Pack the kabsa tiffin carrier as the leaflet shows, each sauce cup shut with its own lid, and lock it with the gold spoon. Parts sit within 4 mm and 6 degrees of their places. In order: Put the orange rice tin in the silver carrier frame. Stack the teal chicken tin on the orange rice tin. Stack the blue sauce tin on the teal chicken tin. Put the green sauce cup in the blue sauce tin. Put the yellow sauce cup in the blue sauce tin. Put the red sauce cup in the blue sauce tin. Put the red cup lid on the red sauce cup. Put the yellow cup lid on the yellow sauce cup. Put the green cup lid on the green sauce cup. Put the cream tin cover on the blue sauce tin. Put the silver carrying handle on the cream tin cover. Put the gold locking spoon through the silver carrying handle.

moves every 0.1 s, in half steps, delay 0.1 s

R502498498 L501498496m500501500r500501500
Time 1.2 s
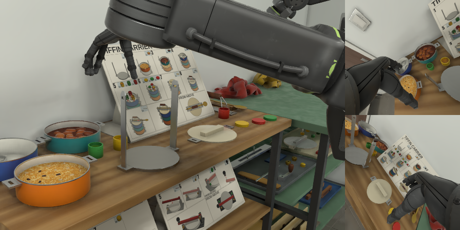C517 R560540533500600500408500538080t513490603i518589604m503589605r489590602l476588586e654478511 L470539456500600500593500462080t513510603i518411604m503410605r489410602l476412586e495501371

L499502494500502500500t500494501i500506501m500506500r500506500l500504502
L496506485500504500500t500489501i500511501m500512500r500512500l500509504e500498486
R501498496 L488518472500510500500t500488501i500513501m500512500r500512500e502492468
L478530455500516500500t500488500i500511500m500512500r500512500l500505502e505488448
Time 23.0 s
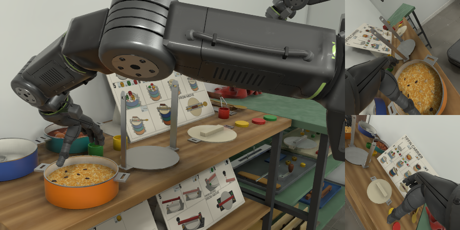C517 R560540533500600500408500538080t513490603i518589604m503589605r489590602l476588586e654478511 L455581438500600500457500410080t513526594i517395594m503394595r490396593l476399575e493510371

L502532498t500498501m500501501
L503532496t500488506i500506503m500504502e496532497
L503532496t500498501i500501501m500501500
L503532494t500492504i500505502m500503501
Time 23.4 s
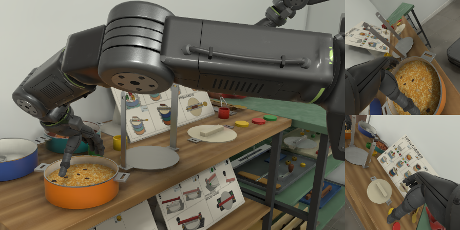C517 R560540533500600500408500538080t513490603i518589604m503589605r489590602l476588586e654478511 L456587438500600500456500410080t513519598i517400596m503397596r490396593l476399575e492515371

L503530496t500507496i501496498m500498500
L503522496m500498500
L502512498
L502506498
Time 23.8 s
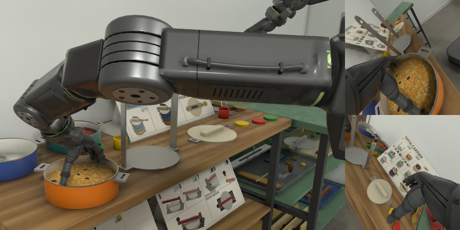C517 R560540533500600500408500538080t513490603i518589604m503589605r489590602l476588586e654478511 L456592438500600500457500410080t513523596i518397595m503396596r490396593l476399575e492519371

hold
hold
hold
Lt500503497i500497497m500497497r500497498l499498498
L502500498t500506495i500494495m500493495r500493495l499495494
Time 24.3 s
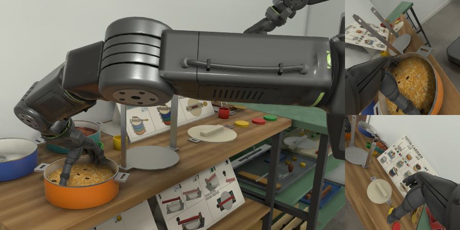C517 R560540533500600500408500538080t513490603i518589604m503589605r489590602l476588586e654478511 L456592438500600500457500410080t513525595i518396595m503396596r490396593l476399575e492520371

L502502498t500506495m500494495l499496495
L502504498t500506494r500494495
L502506498t500507493m500496497r500493495
Lt500508492i500498498r499492495
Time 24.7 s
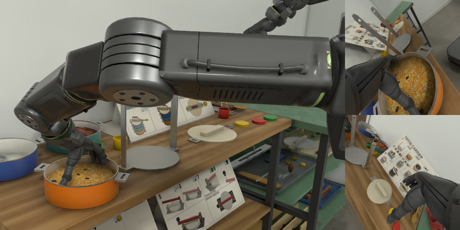C517 R560539533500600500408500538080t513490603i518589604m503589605r489590602l476588586e654478511 L456593438500600500457500410080t512526593i518392591m503392592r490394591l474395570e492520371

Lt501509492m500495497r499492494
L500504500t501510491i500497498r499491494
Lt502511491m500495497r499491493
Lt502512490m500494497r498490493
Lt502514489i499497498r498490492
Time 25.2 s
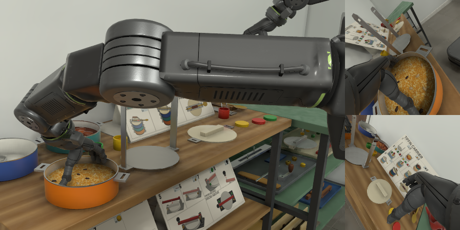C517 R560539533500600500408500538080t513490603i518589604m503589605r489590602l476588586e654478511 L456593438500600500457500410080t512526592i518391590m504392592r491393590l474395570e492520371

Lt502515488m499493496r497489491
Lt499500500i502492491m500489494r499490493
Lt500500499i505486487m500494499r496493496
Li507486487m500496501r494494497
Li509488488m500499503r492497499
L504498499i509489487m500498501r492499501
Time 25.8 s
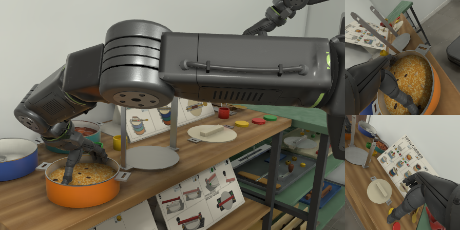C517 R560540533500600500408500538080t513490603i518589604m503589605r489590602l476588586e654478511 L455594438500600500457499410080t512520596i520386586m504386591r489388588l474395570e492520371

Lt500506496m500495498r494500502
Lt500507496i504490488m500493497r498498500
hold
Li494499500m500494496r505496496
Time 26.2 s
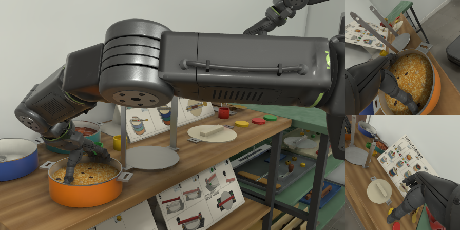C517 R560539533500600500408500538080t513490603i518589604m503589605r489590602l476588586e654478511 L456594438499600499457499410080t512517597i526384584m504383592r484389591l474395570e492520371

Li490499500m500491493r508493492
Li486501502m499489491r511492490
Li488502501m500487488r509490488
Li499501501m500485485r503490490
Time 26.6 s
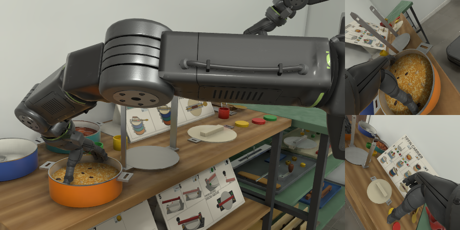C517 R560539533500600500408500538080t513490603i518589604m503589605r489590602l476588586e654478511 L456593438500600499457499410080t512517597i515383585m504382592r493386586l474395570e492520371

Li505500500r497493495
Li506499499m500485485r491497499
L502496500
L502494500
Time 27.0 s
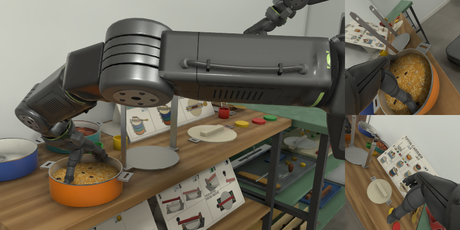C517 R560539533500600500408500538080t513490603i518589604m503589605r489590602l476588586e654478511 L456593438499600499457499410080t511515598i519383585m503380591r492384585l474395570e492520371

L502492500i501500500m501496498r498502502
L502488498m502494496r498502502
L502486498m503492493r498503503
L501484496m503488488
